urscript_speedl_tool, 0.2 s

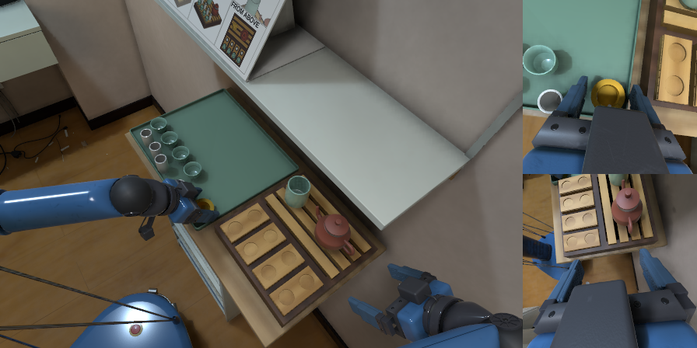R 240 614 174, -38 76 52, 81 0 59, 94. L -105 739 410, 51 78 37, 59 0 -80, 71. Base. Camera 778, 4 83 56, 100 -5 0

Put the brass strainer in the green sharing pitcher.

speedl(in_tool([0.000, 0.000, 0.000, 0.00, 0.00, 0.00]), a=5) # right
rq_move(0) # right
speedl(in_tool([-0.012, -0.005, 0.021, 0.02, -0.02, 0.02]), a=5) # left
rq_move(71) # left
set_base([0.000, 0.000, 0.00])
